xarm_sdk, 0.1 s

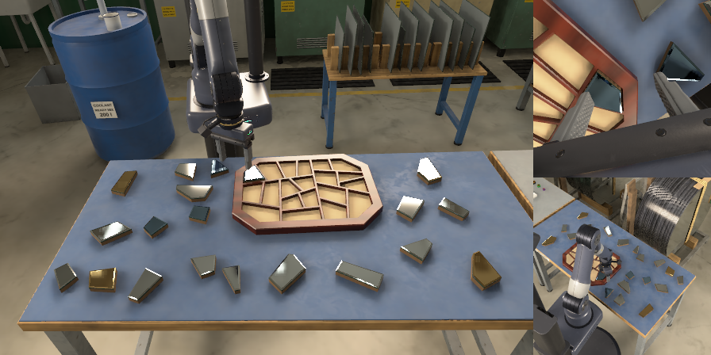R 394 33 80, 0 0 -100, -61 -79 0, 76. Base. Camera 1283 26 722, -78 8 -63, 14 99 -5
arm.set_servo_cartesian([393.6, 33.3, 79.8, 179.9, 0.2, -37.8])
arm.set_gripper_position(589)
base.move(0.0, 0.0, 0.0)

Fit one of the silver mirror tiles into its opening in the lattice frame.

arm.set_servo_cartesian([380.1, 7.1, 80.4, 179.9, 0.2, -54.5])
